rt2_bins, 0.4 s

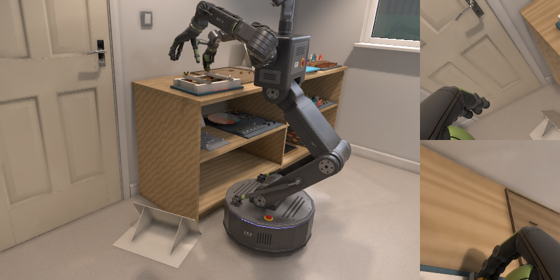R 547 -123 915, -4 -1 -100, 79 -61 -3, 4, tips 13 35 124, 22 50 124, 6 57 125, -10 43 57, -22 41 52. L 283 432 1057, 0 0 -100, -100 0 0, 96, tips 15 12 123, 21 -106 124, 4 -106 125, -13 -107 122, -28 -104 102. Base. Camera -586 1580 1254, 50 -78 -37, -83 -55 3

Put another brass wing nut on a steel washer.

0 128 128 128 128 128 128 234 124 93 146 131 141 134 129 149 139 128 128 128 128 129 127 128 128 128 128 128 128 0 128 128 128 128 128 128 128 128 128 128 128 128 128 128 128 128 128 128
